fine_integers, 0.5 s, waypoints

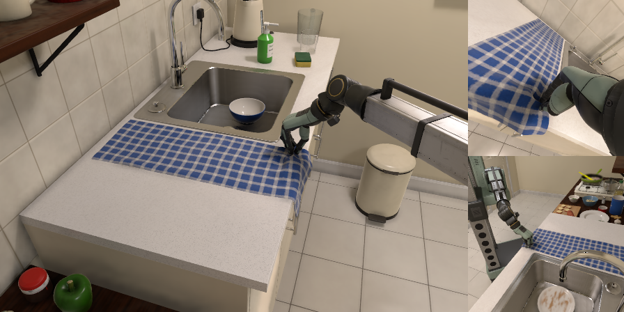R 128 -737 927, 1 -1 -100, 67 -74 2, 0, tips 15 35 125, 21 49 125, 4 51 125, -12 47 121. Camera 680 -18 1564, -36 -72 -60, -89 45 0
12802,-73726,92690,29173,11204,100,18,1484,3510,12467,2077,4924,12529,350,5131,12525,-1205,4713,12122

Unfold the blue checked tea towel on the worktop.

14806,-73426,94979,29198,11149,129,0,1973,7320,10612,1877,2819,11428,454,3983,11975,-1200,4694,12112
